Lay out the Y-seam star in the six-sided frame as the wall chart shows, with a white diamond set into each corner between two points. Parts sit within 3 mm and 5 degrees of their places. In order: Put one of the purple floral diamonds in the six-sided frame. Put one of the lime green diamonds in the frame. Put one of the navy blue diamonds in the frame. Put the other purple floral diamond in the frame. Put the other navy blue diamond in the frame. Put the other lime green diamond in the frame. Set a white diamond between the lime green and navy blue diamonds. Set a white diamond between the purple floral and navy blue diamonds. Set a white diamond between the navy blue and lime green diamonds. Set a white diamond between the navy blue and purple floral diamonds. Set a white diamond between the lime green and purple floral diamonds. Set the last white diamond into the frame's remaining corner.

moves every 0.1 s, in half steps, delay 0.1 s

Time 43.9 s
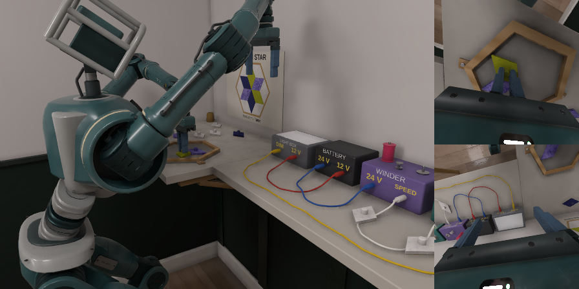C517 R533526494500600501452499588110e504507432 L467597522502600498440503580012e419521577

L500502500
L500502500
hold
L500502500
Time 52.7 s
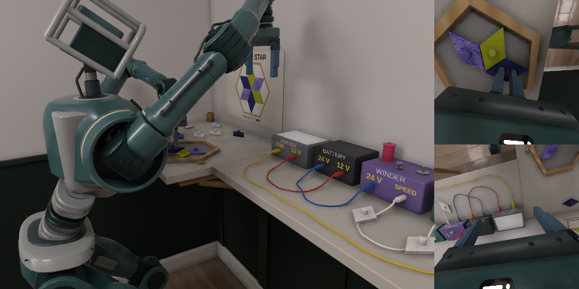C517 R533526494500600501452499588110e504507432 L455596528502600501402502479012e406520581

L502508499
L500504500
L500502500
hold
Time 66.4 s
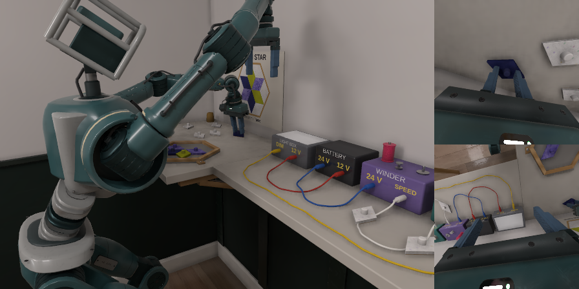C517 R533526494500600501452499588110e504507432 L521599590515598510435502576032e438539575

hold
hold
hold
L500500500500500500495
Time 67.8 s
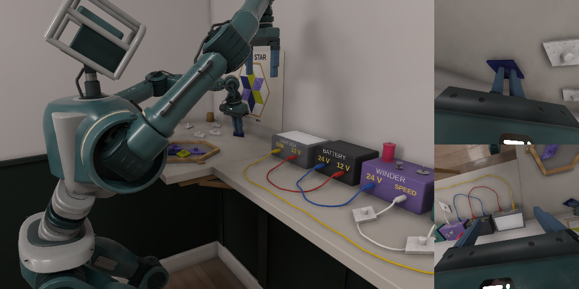C517 R533526494500600501452499588110e504507432 L521599591515598510435502576012e438539575

L488460492500502500500
L476450483500506500500e474464506
L457454467500510500500
L439466453498516501500
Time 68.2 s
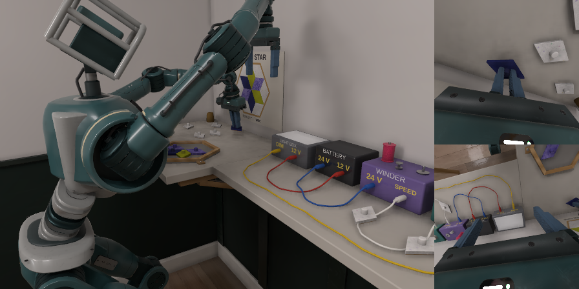C517 R533526494500600501452499588110e504507432 L517590588516598510437502578012e435535576

L430480445498518501500
L428488442499518503500
L428492440501518502500
L425492439500520500500
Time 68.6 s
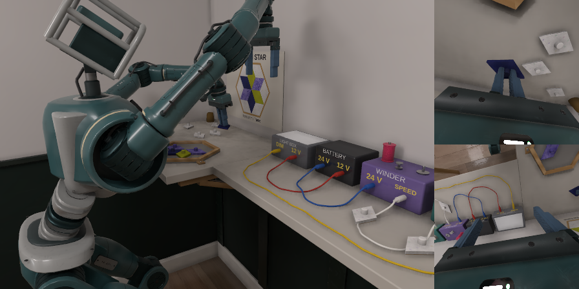C517 R533526494500600501452499588110e504507432 L503586576517598508448502585012e421530581

L426496441498520501500e442494516
L426498441499520503500e447494512
L428500440499518503500e452498510
L428502440498518501500e454502509
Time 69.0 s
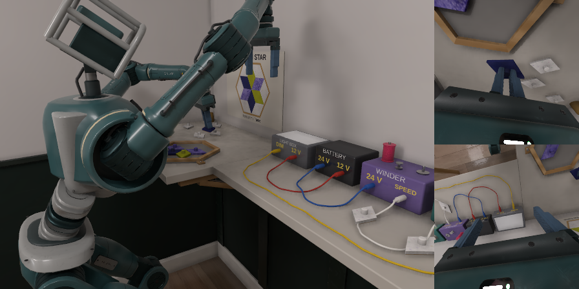C517 R533526494500600501452499588110e504507432 L488585563518598506461502592012e409529584

L428506440498520501500
L430512441500520500500
L443524451501516502500
L456534463499512503500
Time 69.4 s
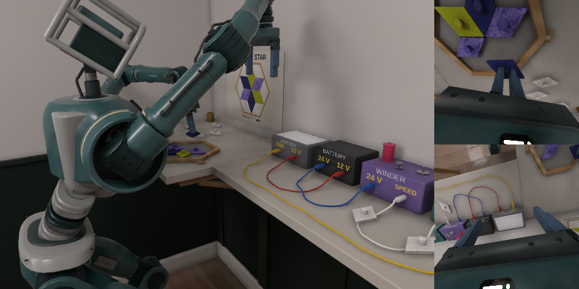C517 R533526494500600501452499588110e504507432 L473587550519598503474502596012e399530586

L475534480
L490526491
L497516499
L500508500
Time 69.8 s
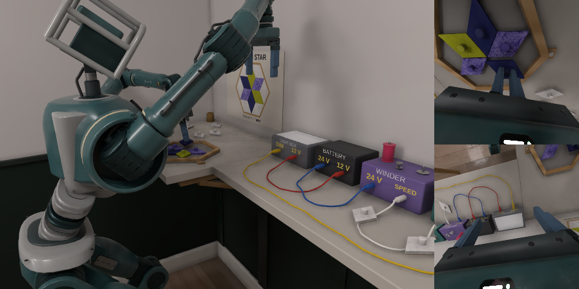C517 R533526494500600501452499588110e504507432 L469593546518598502477502597012e397533587

L500504500
hold
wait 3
L502502499
L502506499
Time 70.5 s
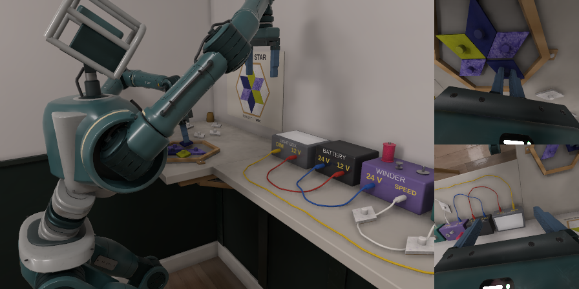C517 R533526494500600501452499588110e504507432 L468594546518598502477502597012e398533587

L502510499
L500514500
L500512500
L501508502
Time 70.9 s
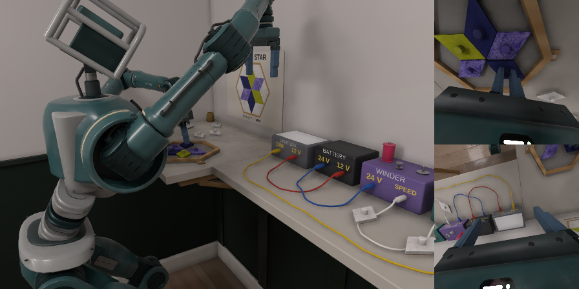C517 R533526494500600501452499588110e504507432 L469596546518598502477502597012e398534588

Le499494498
L500502500
hold
hold
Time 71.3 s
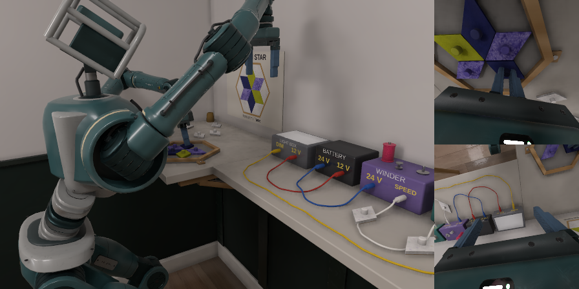C517 R533526494500600501452499588110e504507432 L469597546518598502477502597012e398533587

hold
hold
hold
hold
L500500500500502500500
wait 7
L500500500500500500515
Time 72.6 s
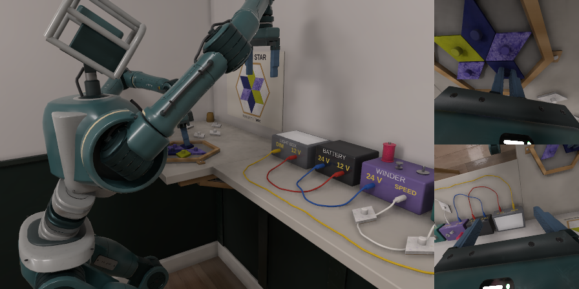C517 R533526494500600501452499588110e504507432 L469597546518598502478502598012e398533588

L500500500500500500514
hold
hold
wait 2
L499490498
